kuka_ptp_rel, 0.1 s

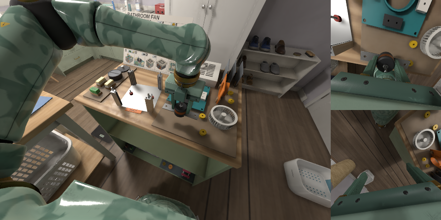R joints 150 67 -108 108 -119 141 -163, 419 -359 1113, 0 0 -100, 50 87 0, 110. L joints 121 17 -103 103 134 -95 101, 457 28 951, 0 0 -100, -17 -99 0, 45. Torso joints 236. Base. Head 14 51. Camera 185 19 1264, 61 16 -78, 25 -97 0

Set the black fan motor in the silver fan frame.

L: PTP_REL {A1 2.33, A2 -0.15, A3 0.68, A4 -1.08, A5 3.35, A6 -1.77, A7 -0.22}
L: GRIP(38.0)
